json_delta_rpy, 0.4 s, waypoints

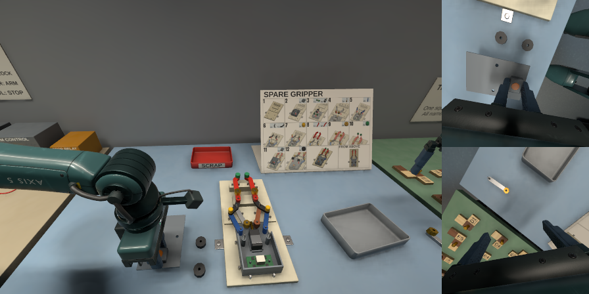R 424 -597 132, 0 0 -100, 57 82 0, 110. L 310 110 66, 0 -1 -100, -100 -1 0, 25. Base. Camera 118 -5 444, 84 -5 -54, -6 -100 0

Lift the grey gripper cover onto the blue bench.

{"right": {"position": {"x": 0.1, "y": -0.4, "z": 0.3}}, "left": {"position": {"x": 0.4, "y": 5.2, "z": -41.5}, "rotation": {"roll": 0.2, "pitch": -0.1, "yaw": 0.0}, "grip": 0.00}}
